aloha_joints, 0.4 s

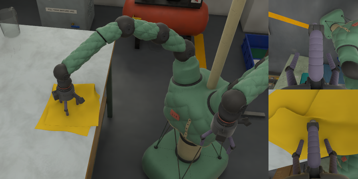R joints 13 42 8 63 -22 63 36, 641 -359 829, 0 0 -100, -64 -77 1, 80. L joints 3 -7 1 113 -21 73 4, 369 302 1046, 0 0 -100, 0 -100 0, 102. Torso joints 96. Camera 1048 569 2027, -46 -50 -73, -77 64 4
[0.048, -0.124, 0.020, 1.976, -0.365, 1.269, 0.065, 1.00, 0.229, 0.738, 0.139, 1.108, -0.388, 1.108, 0.634, 0.78, 0.096]

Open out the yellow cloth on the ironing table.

[0.047, -0.123, 0.020, 1.976, -0.365, 1.269, 0.065, 1.00, 0.144, 0.782, 0.084, 1.005, -0.371, 1.244, 0.707, 0.73, 0.096]
